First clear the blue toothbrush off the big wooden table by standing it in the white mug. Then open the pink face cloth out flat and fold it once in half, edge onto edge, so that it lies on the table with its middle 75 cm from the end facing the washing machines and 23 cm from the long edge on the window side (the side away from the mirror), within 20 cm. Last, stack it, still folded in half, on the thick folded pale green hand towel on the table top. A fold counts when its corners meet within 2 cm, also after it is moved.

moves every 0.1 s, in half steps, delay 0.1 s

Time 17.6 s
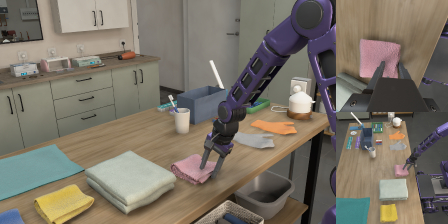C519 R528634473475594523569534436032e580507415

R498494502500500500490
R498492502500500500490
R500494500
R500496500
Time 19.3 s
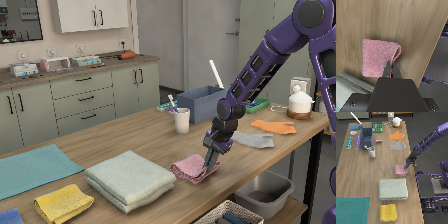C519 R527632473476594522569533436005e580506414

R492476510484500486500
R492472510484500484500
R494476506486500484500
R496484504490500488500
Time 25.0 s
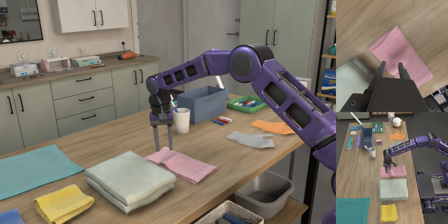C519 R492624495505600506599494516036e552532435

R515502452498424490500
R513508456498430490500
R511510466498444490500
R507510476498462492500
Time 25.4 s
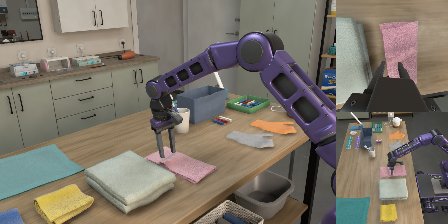C519 R495625485508599509576488564036e556527432

R502514488498482496500
R500512496
hold
hold
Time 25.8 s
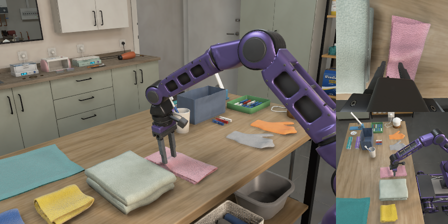C519 R496627483510599510567486573036e555527432

hold
R500512500
R500522500
R498530500
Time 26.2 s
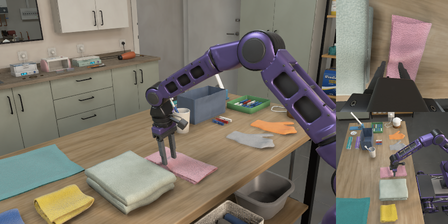C519 R496629483510599510567486573036e555528432

R498530498
R498526498
R498518500
hold
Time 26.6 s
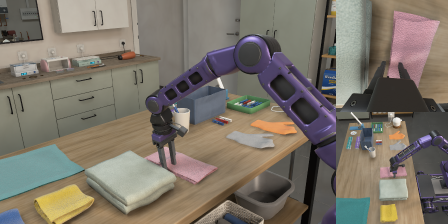C519 R495635483510599510567486573036e553530433

R500502500
hold
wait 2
R500504500
R500510500
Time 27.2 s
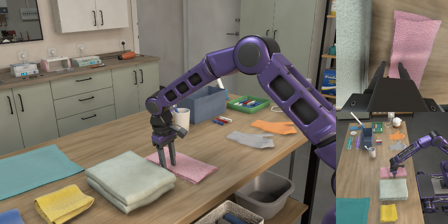C519 R495635483510599510567486573036e553530433

R500512500
R500512500
R500500500
hold
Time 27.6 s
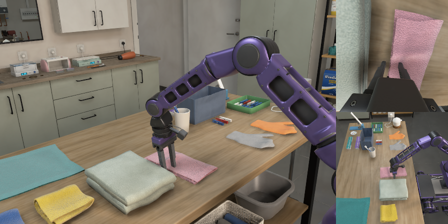C519 R495636483510599510567486573036e553530434

hold
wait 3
R500498500
R500496500500500502492
R502498500
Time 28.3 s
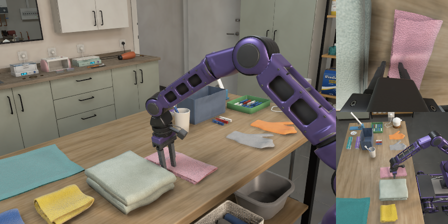C519 R495636483509599510567487573034e553530433

R502500502
hold
hold
R500502500500500500490
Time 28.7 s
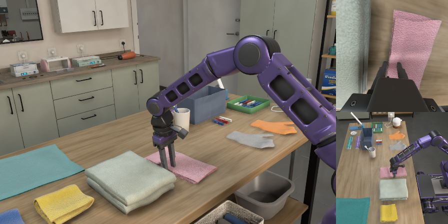C519 R496636483509599510567487573028e553530434

hold
R500502500500500500497
hold
R500502500500500500492
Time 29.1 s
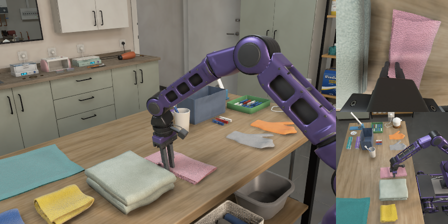C519 R496636483509599510567487573017e553530434

R500500500
R500498500500500500494
R500498500500500500494
R500500500
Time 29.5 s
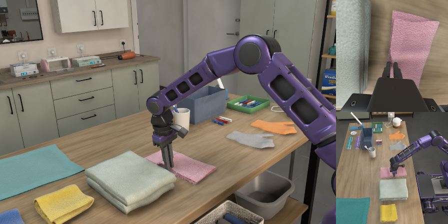C519 R496635483509599510568486573006e553529433

hold
R500502498
R502498500494500506500
R506492504488500512490
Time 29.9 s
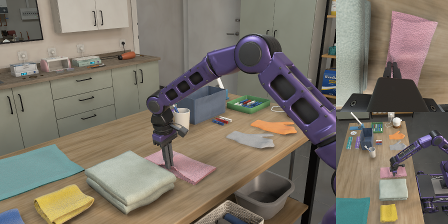C519 R496634483508599509568488573004e555529434

R510486508481500517500
R510484510481500517500
R508484510484500516500
R506488506488500512500
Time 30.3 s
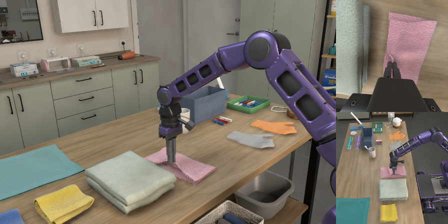C519 R498631485496600497568505573003e562528439

hold
hold
hold
R500500502
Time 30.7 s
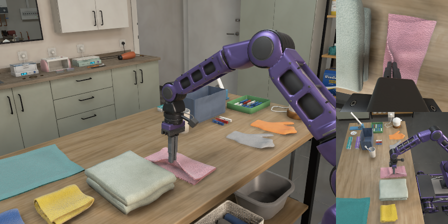C519 R498630486494600494568509573003e564528440

hold
hold
R510494508492500508500
R519488521484500516500
R533486533477502521500
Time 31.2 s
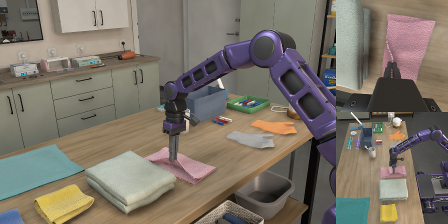C519 R500629488489599489567516572003e568529443

R541488541475500523500
R552492556481500517500
R560500564
R566506568504500496500
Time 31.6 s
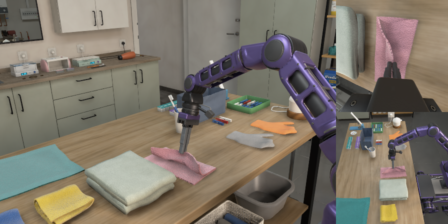C519 R511627499478594476565533569003e578534452

R570508572512500488500
R570510570517500482500
R568510570519500483500
R556512560516500486500
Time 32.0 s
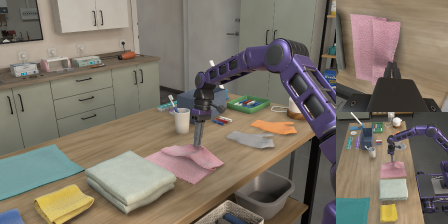C519 R525629515487598487567519572003e579536454

R547514549512500488500
R541516543510500490500
R535518537508500492500
R527514529506500494500
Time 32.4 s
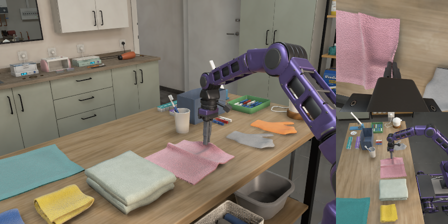C519 R534632524494600494568509573003e579539456

R519510521504500496500
R512504510
R504502504502500498500
hold
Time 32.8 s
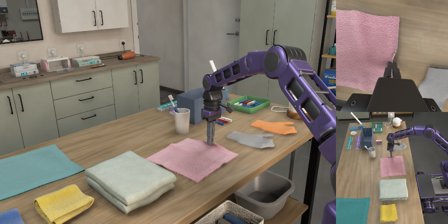C519 R537634527496600496568506573003e579540457

hold
hold
R500500500500500500515
hold
hold
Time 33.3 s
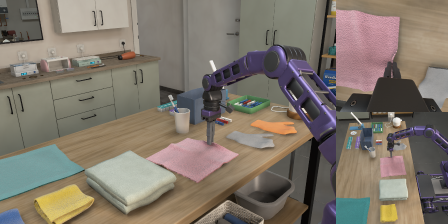C519 R537634527496600496568505573014e579540457

hold
R500498500500502500500
R504480500500506500500
R506464496500512500505
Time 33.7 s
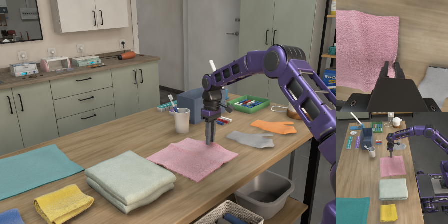C519 R537632527496600496569505572018e579539457

R507462476502532500500
R503474452502554500505
R500480436502570500500
R498486432500574500504
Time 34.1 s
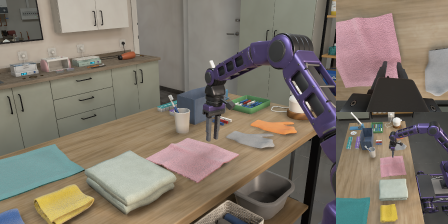C519 R538626518495600499590505543028e580528448

R498488430500576502500
R500488428502576502504e500448438
R500492428502576502500
R498498428500576504500
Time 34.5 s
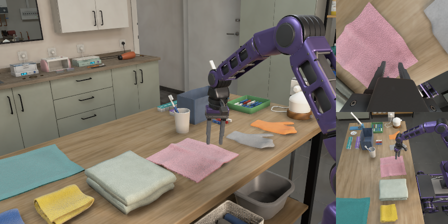C519 R538624503494600504599507488036e579517434

R498506430500576504500
R500512434500572504500
R498514446498560504500
R499512460498544504500
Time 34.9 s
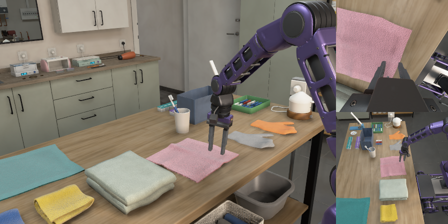C519 R538626489493599507580510440036e578511423

R501514480500524502500
R500514494
hold
hold
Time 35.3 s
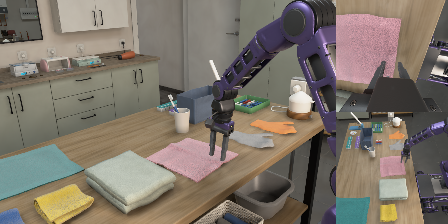C519 R538628487493599508573511432036e577510422

R500500500
hold
R500502500
R502514500
R504530500
R506536500500498500500
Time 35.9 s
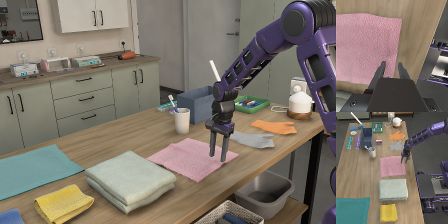C519 R539630487492599508573511432036e576511423

R506534502
R504524500
R500516500500500500493
hold
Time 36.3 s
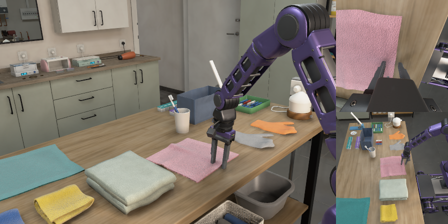C519 R540637487493599508573511433036e575513426

R498502502
R498504502500500500490
R498504502500500500490
R500504500500500500495
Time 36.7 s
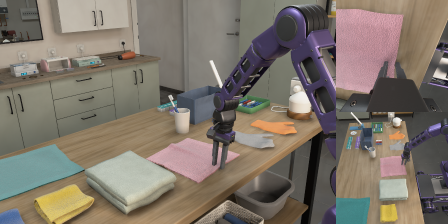C519 R539637487492599508573511433020e575513426

hold
hold
hold
R500502500498500500491
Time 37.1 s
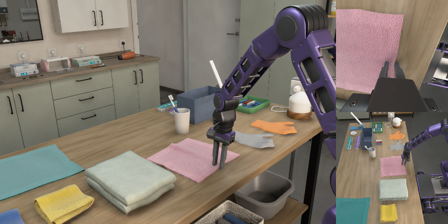C519 R539637487492599508573511433018e575513426

R500500500
R500500500500500500494
R500498500500500500494
R500500500
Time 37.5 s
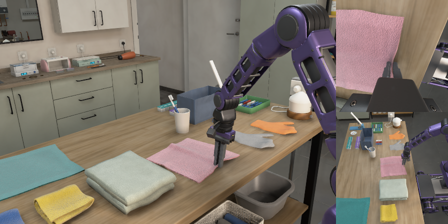C519 R539636487492599508574511433006e575513426

hold
hold
R500502500500500500490
hold
R500504498
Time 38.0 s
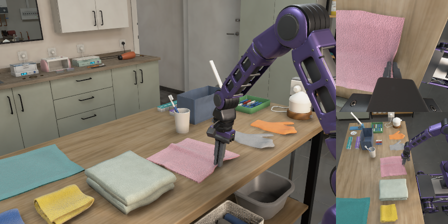C519 R539635487492599508574511433005e575513426

hold
R498500500494500494500
R494492506488500488500
R488484512481500479500
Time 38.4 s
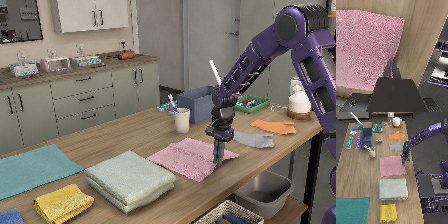C519 R538634488496600504574506433003e574514427

R483478518477500473500
R475478525475500471500
R465478533473500471500
R461484541475502471500
